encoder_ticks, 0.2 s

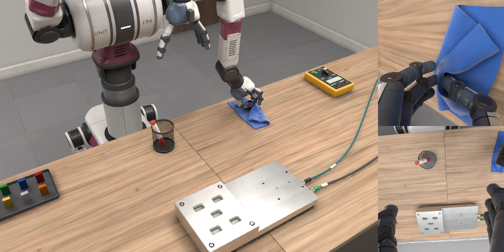R joints 155 -5 58 83 -26 -75 -29, 452 80 410, 0 0 -100, 0 100 0, 126, tips 0 -75 145, 23 74 147, 0 74 147, -23 74 147. L joints 127 4 -8 125 70 32 13, 399 429 52, 2 58 -82, -2 -82 -58, 2, tips 0 10 144, 23 -16 147, 0 -10 149, -23 -16 147. Torso joints 180. Camera 1339 -414 920, -68 39 -62, 51 86 -1
3812,1994,2703,2995,1749,1191,1716,126,0,-75,145,23,74,147,0,74,147,-23,74,147,3493,2088,1960,3469,2846,2411,2200,2,0,10,144,23,-16,147,0,-10,149,-23,-16,147,180

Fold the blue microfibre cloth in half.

3815,1996,2704,2997,1750,1190,1717,126,0,-75,145,23,74,147,0,74,147,-23,74,147,3471,2059,1972,3463,2870,2439,2215,0,0,-3,137,23,-17,147,0,5,143,-23,-16,146,180
